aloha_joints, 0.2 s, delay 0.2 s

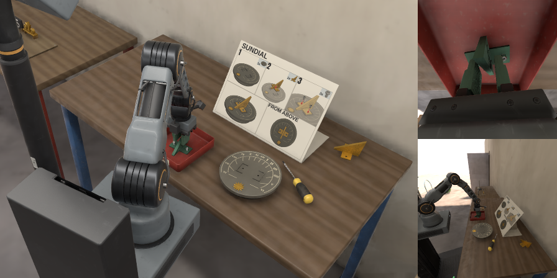R joints -19 48 100 0 32 23, 502 150 889, 0 0 -100, -7 -100 0, 25. Torso joints 595. Base. Camera -531 -476 1982, 66 33 -67, 47 -88 3
[-0.327, 0.835, 1.745, 0.000, 0.557, 0.400, 0.27, 0.595, 0.000, 0.000, 0.000]

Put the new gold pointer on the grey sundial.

[-0.304, 0.669, 1.834, 0.000, 0.635, 0.377, 0.27, 0.595, 0.000, 0.000, 0.000]
